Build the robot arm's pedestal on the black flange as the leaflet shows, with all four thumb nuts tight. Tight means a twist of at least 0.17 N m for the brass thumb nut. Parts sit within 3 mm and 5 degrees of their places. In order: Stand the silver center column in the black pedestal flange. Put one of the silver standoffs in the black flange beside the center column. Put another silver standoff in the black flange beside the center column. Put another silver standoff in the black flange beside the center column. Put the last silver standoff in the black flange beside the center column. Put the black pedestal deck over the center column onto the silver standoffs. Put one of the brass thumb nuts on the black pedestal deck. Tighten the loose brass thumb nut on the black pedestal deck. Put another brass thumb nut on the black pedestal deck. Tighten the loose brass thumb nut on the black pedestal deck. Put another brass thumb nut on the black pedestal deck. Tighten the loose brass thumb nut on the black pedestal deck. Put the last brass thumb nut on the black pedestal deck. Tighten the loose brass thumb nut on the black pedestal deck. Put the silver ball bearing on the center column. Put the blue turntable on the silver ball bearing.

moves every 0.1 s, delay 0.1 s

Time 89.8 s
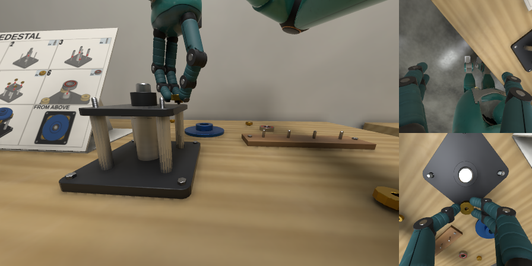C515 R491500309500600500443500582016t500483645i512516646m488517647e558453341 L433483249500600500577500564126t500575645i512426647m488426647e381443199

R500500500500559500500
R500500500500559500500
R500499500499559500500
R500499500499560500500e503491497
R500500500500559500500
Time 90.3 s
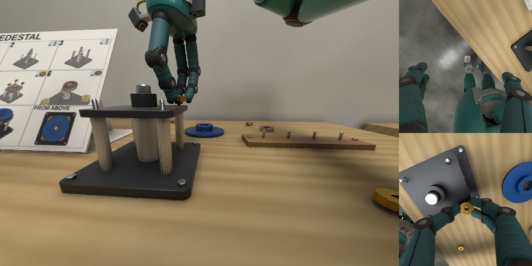C515 R491500310500600500548500588016t500483645i512516646m488517646e558450340 L433483249500600500577500564126t500575645i512426647m488426647e381443199

R501499499500560500500
R501499499500560500500
R501500499500559500500e500493497
R500500499500559500500
R500499499500558500500
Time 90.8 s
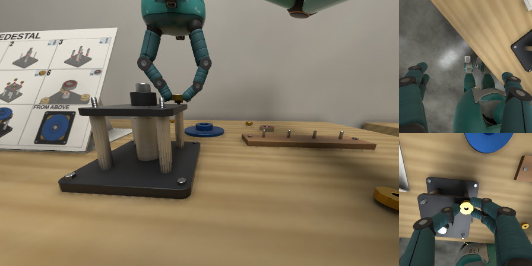C515 R491499310500600500600500495016t500483645i512516646m488516646e559445339 L433482249500600500577500564126t500575645i512426647m488426647e381443199

R500499499499559500500e502492497
R500500499499559500500
R500499499500559500500
R500500499500559500500
R500500499500559500500e502493497
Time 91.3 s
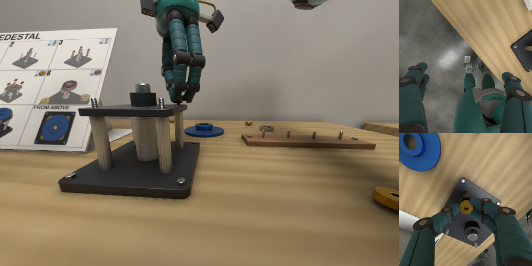C515 R491500310500600500540500408016t500482645i512515646m488516646e560442338 L433482249500600500577500564126t500575645i512426647m488426647e381443199

R500499499500559500500
R500499499500559500500
R500499499500555500500
R500499499500534500500
R500499500500512500500
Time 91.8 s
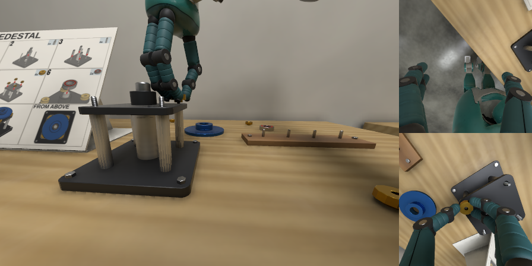C515 R491499310500600500437500422016t500482645i512515646m488516646e561439336 L433482249500600500577500564126t500575645i512426647m488426647e381443200

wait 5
R499498500
hold
hold
R500497500t500509497i500493497m500493498
R500495500500496500500t500503499i500498499m500498499
